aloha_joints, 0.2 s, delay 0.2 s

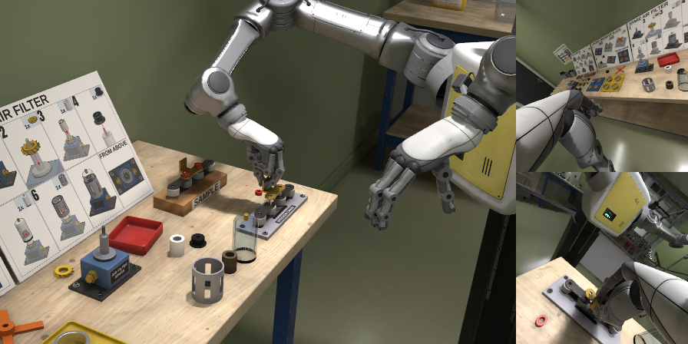R joints 93 65 -112 94 -29 72 61, 500 -194 78, -6 10 -99, -74 66 12, 0, tips 17 42 134, 26 58 135, 8 56 136, -11 47 60. L joints 57 87 -18 122 -95 93 -131, 479 304 276, 0 0 -100, -100 0 0, 104, tips 9 10 133, 25 -112 135, 6 -113 135, -11 -113 131. Torso joints 704. Base. Camera 1016 1026 745, -34 -83 -44, -94 35 6
[0.992, 1.521, -0.320, 2.138, -1.654, 1.616, -2.282, 1.00, 0.009, 0.010, 0.133, 0.025, -0.112, 0.135, 0.006, -0.113, 0.135, -0.011, -0.113, 0.131, 1.627, 1.137, -1.955, 1.646, -0.507, 1.249, 1.057, 0.00, 0.017, 0.042, 0.134, 0.026, 0.058, 0.135, 0.008, 0.056, 0.136, -0.011, 0.047, 0.060, 0.704, 0.000, 0.000, 0.000]

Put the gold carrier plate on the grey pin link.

[0.992, 1.521, -0.321, 2.138, -1.654, 1.616, -2.282, 1.00, 0.009, 0.010, 0.133, 0.025, -0.112, 0.135, 0.006, -0.113, 0.135, -0.011, -0.113, 0.131, 1.620, 1.125, -1.954, 1.637, -0.506, 1.244, 1.054, 0.00, 0.017, 0.058, 0.128, 0.024, 0.050, 0.132, 0.006, 0.048, 0.131, -0.011, 0.047, 0.060, 0.704, 0.000, 0.000, 0.000]
